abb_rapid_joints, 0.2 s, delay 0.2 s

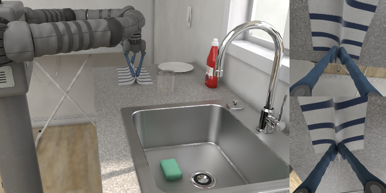R joints 89 -15 -91 51 -124 108 -50, 555 171 956, 0 0 -100, 99 -15 0, 2. L joints 83 54 -81 81 -132 114 -110, 591 399 955, 0 0 -100, -99 15 0, 2. Camera 213 -1062 1373, 28 88 -39, 95 -30 0
T_ROB_R: MoveAbsJ [89.4,-14.6,-91.1,50.7,-124.4,107.7,-50.5], vmax, fine, tool0;
T_ROB_R: g_MoveTo 2.2;
T_ROB_L: MoveAbsJ [82.8,53.9,-80.6,80.8,-132.1,113.6,-109.8], vmax, fine, tool0;
T_ROB_L: g_MoveTo 2.3;

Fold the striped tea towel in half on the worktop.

T_ROB_R: MoveAbsJ [97.5,-15.2,-90.0,49.0,-120.8,114.0,-54.6], vmax, fine, tool0;
T_ROB_R: g_MoveTo 0.0;
T_ROB_L: MoveAbsJ [91.7,53.3,-81.8,79.6,-133.9,124.0,-115.8], vmax, fine, tool0;
T_ROB_L: g_MoveTo 0.0;
